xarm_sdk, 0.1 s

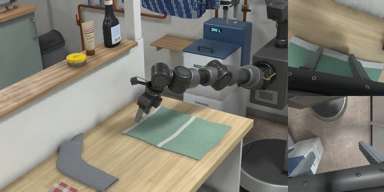R 313 51 207, 0 0 -100, 0 100 0, 110. L 307 885 30, 41 4 -91, 8 -100 -1, 65. Camera -604 2133 879, 52 -73 -44, -82 -57 -4
right.set_servo_cartesian([312.5, 51.1, 206.9, -180.0, 0.0, -180.0])
right.set_gripper_position(850)
left.set_servo_cartesian([306.5, 885.0, 29.9, -179.5, -24.6, 4.2])
left.set_gripper_position(505)

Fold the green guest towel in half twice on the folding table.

right.set_servo_cartesian([312.5, 51.1, 206.8, -180.0, 0.0, -179.9])
left.set_servo_cartesian([306.9, 884.5, 26.5, -180.1, -24.7, 4.4])
